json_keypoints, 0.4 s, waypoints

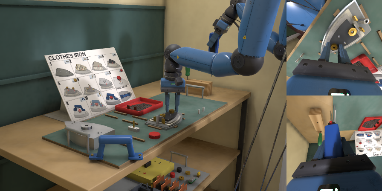R 463 -280 289, 50 8 -86, -17 99 0, 46. L 441 124 58, 0 0 -100, 82 57 0, 28. Base. Camera -165 1154 427, 57 -78 -26, -81 -59 1
{"right": {"points": [403.2, -289.9, 392.9, 468.3, -312.3, 289.2, 457.0, -247.2, 289.1]}, "left": {"points": [441.1, 124.0, 178.1, 460.8, 137.8, 58.2, 421.6, 110.6, 58.1]}, "base": [0.0, 0.0, 0.000]}

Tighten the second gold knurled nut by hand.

{"right": {"points": [402.7, -289.6, 393.9, 467.0, -307.2, 290.2, 457.4, -251.9, 290.1]}, "left": {"points": [441.4, 124.0, 178.9, 442.6, 148.2, 58.9, 440.0, 100.5, 58.8]}}
